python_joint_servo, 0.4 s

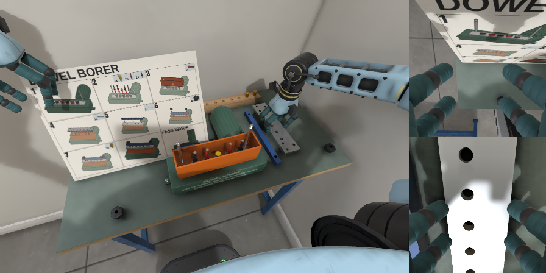R joints 112 71 -125 98 -85 75 -65, 461 -391 819, 0 0 -100, 0 -100 0, 52, tips 19 -34 130, 19 35 131, -19 34 131, -19 -34 131. L joints 116 44 -94 82 -73 106 -50, 510 239 1054, 0 0 -100, 0 -100 0, 45, tips 19 30 131, 19 -30 131, -19 -30 131, -19 30 131. Torso joints 602. Base. Head -17 52. Camera 126 -23 1295, 59 -18 -79, -29 -96 0
right.servo_j([1.951, 1.240, -2.179, 1.719, -1.486, 1.309, -1.139])
right.gripper.move(0.052)
right.move_thumb(0.019, -0.034, 0.130)
right.move_index(0.019, 0.035, 0.131)
right.move_middle(-0.019, 0.034, 0.131)
right.move_ring(-0.019, -0.034, 0.131)
left.servo_j([2.019, 0.761, -1.638, 1.426, -1.279, 1.854, -0.873])
left.gripper.move(0.045)
left.move_thumb(0.019, 0.030, 0.131)
left.move_index(0.019, -0.030, 0.131)
left.move_middle(-0.019, -0.030, 0.131)
left.move_ring(-0.019, 0.030, 0.131)
torso.move(0.602)
base.move(0.000, 0.000, 0.000)
head.move(-0.295, 0.907)

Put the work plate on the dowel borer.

right.servo_j([2.119, 1.256, -2.031, 1.750, -1.400, 1.604, -1.455])
right.gripper.move(0.037)
right.move_thumb(0.019, -0.023, 0.129)
right.move_index(0.019, 0.017, 0.127)
right.move_middle(-0.019, 0.018, 0.129)
right.move_ring(-0.019, -0.019, 0.129)
left.servo_j([2.019, 0.762, -1.638, 1.428, -1.279, 1.854, -0.873])
left.move_thumb(0.019, 0.030, 0.130)
left.move_index(0.019, -0.031, 0.131)
left.move_middle(-0.019, -0.031, 0.131)
left.move_ring(-0.019, 0.031, 0.131)
head.move(-0.293, 0.907)
